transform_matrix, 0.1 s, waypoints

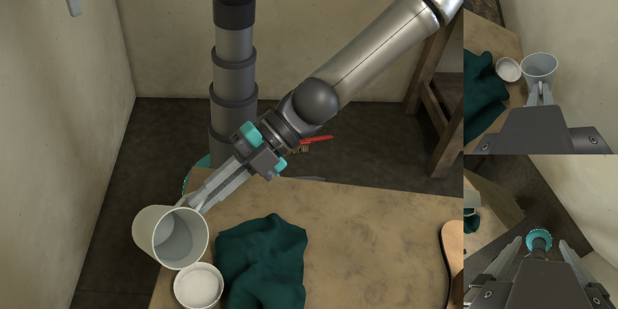R 400 13 1177, 0 0 -100, 0 -100 0, 80. L 417 366 985, 82 -22 -53, 33 -58 74, 8. Camera 634 668 1473, -47 -51 -72, -73 68 0
right matrix: 1.000 0.000 0.000 0.400 0.000 -1.000 0.001 0.013 0.000 -0.001 -1.000 1.177; gripper: 0.080
left matrix: 0.470 0.330 0.818 0.417 0.784 -0.582 -0.216 0.366 0.405 0.743 -0.533 0.985; gripper: 0.008

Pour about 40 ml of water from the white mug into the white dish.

right matrix: 1.000 0.000 0.000 0.400 0.000 -1.000 0.000 0.013 0.000 0.000 -1.000 1.177
left matrix: 0.463 0.334 0.821 0.420 0.812 -0.531 -0.241 0.368 0.356 0.778 -0.517 0.973; gripper: 0.000
